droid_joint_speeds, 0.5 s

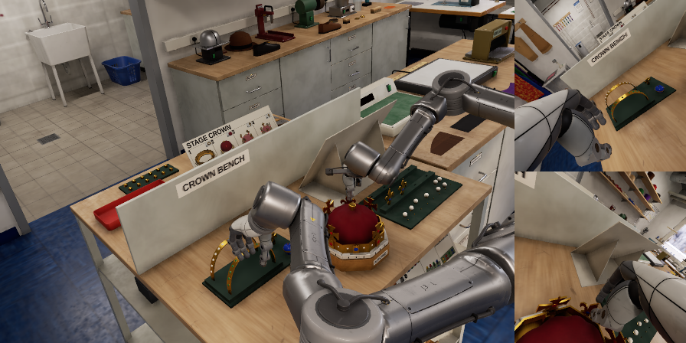R joints 93 30 -95 105 63 -99 142, 653 -32 1002, 6 -4 -100, 69 -72 7, 4, tips 16 36 134, 17 65 135, 7 47 81, -11 44 71. L joints 46 99 -46 129 67 -57 56, 569 425 1101, 0 0 -100, -100 0 0, 34, tips 14 -26 134, 25 -75 135, 7 -75 135, -11 -76 131. Torso joints 755. Base. Camera -81 898 1797, 68 -53 -50, -66 -74 -11

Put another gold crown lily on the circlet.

[0.03, 0.39, -0.03, 0.37, -0.17, 0.19, -0.31, 0.95, 0.000, 0.000, 0.000, 0.000, 0.000, 0.000, 0.000, 0.000, 0.000, 0.000, 0.000, 0.000, 0.00, -0.01, 0.00, 0.00, 0.00, -0.01, 0.00, 0.67, 0.000, 0.000, 0.000, 0.000, 0.000, 0.000, 0.000, 0.000, 0.000, 0.000, 0.000, 0.000, 0.001, 0.000, 0.000, 0.000]
